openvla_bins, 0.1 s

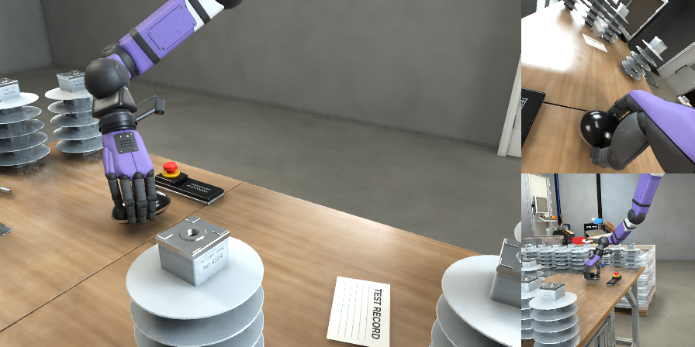R -209 58 805, 0 90 43, 45 38 -81, 55, tips 17 12 123, 21 82 123, 4 83 123, -13 84 120, -28 77 107. Base. Camera 428, -1 -91 -42

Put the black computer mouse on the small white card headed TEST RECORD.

131 123 123 128 128 128 111 127 126 129 129 129 129 128 128 128 128 128 128 128 128 128 128 128 128
